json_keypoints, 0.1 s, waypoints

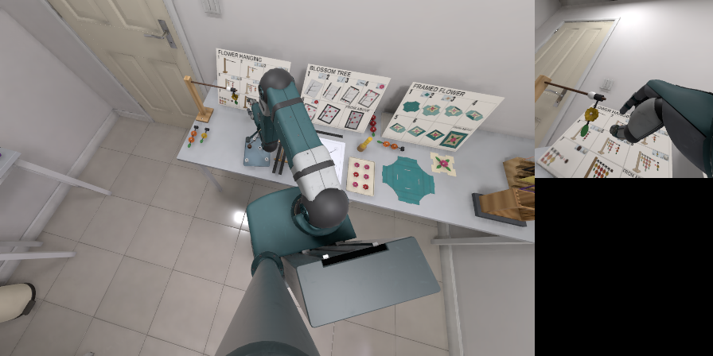R 662 104 212, 87 29 -39, 45 -18 88, 15, tips 15 26 124, 15 69 125, 6 43 73. Base. Camera -5 161 915, 35 -8 -93, -22 -97 0
{"arm": {"points": [557.5, 68.4, 259.0, 654.3, 106.8, 196.8, 670.2, 100.5, 227.9], "thumb": [15.4, 25.6, 123.9], "index": [15.3, 68.5, 125.1], "middle": [6.5, 43.5, 73.0]}, "base": [0.0, 0.0, 0.000]}

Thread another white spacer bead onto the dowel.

{"arm": {"points": [510.5, 30.6, 234.5, 582.3, 82.6, 151.7, 607.2, 69.7, 172.6], "thumb": [15.3, 25.7, 123.9], "index": [15.7, 68.5, 124.8], "middle": [6.5, 43.6, 73.5]}, "base": [0.0, 0.0, -0.001]}
